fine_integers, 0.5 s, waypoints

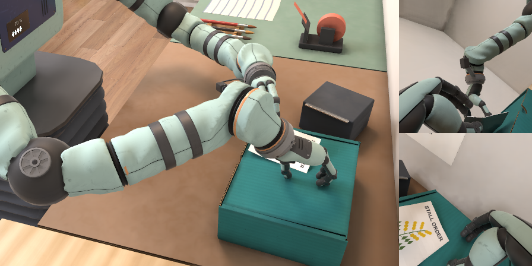R 673 -113 98, 4 26 -97, 100 8 6, 40, tips 12 13 105, 17 65 106, 4 66 105. L 592 -25 131, 34 -79 -51, -20 47 -86, 24, tips 14 -19 104, 18 -56 105, 3 -55 105. Base. Camera 657 -693 642, -22 74 -63, 96 28 0
67319,-11288,9838,-20101,-21931,-3283,3991,1224,1309,10463,1731,6524,10554,354,6594,10536,59211,-2469,13135,-5125,25135,-14358,2373,1363,-1912,10385,1798,-5566,10540,345,-5524,10495,0,0,0

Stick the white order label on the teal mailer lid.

67308,-11275,9861,-20106,-21931,-3284,3996,1202,1360,10460,1726,6517,10556,356,6603,10532,57878,696,14970,-6571,24662,-13666,2034,1278,-2273,10479,1801,-5559,10542,348,-5533,10492,11,17,-1
